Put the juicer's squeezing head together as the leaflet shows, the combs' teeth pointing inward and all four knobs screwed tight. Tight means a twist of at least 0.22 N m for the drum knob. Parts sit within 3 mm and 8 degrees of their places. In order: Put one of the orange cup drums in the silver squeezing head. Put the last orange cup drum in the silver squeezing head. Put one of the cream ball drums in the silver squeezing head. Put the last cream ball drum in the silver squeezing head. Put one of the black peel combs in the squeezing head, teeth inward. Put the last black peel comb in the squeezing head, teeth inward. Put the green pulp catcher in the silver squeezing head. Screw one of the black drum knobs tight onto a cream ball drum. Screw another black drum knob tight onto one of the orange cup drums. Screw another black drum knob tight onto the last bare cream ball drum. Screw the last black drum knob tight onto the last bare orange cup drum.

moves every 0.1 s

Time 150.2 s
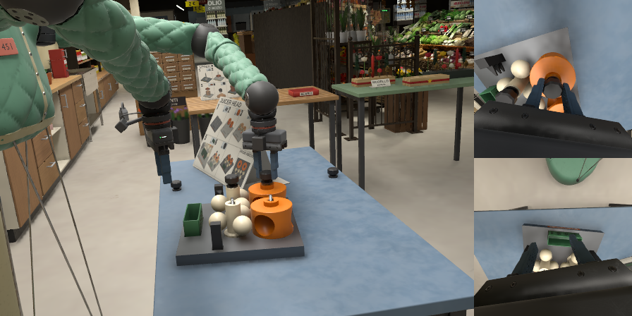C516 R448588525500600501467499594062e434480412 L513603554500600499583499444034e469510667

L498500501500555500500
L498500501500554500500e503497493
L498500501500555500500
L498500501500553500500e504497490
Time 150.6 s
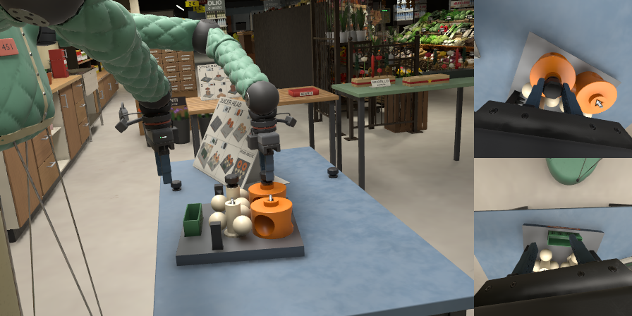C516 R448588525500600501467499594062e434480412 L513603554500600499525499403034e470507666

L498500502501554500500
L497500502501554500500e503498492
L497500502500555500500
L497500502500556500500e503498492
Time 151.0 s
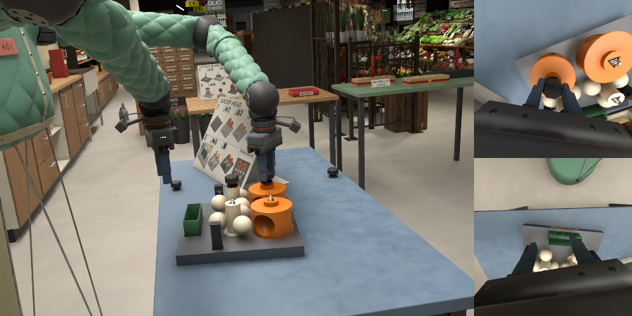C516 R448588525500600501467499594062e434480412 L513603553500600500437499423034e470504665

L497500503501553500500
L497500503501554500500e503497492
L497500503500555500500
L498500504500554500500e503498492
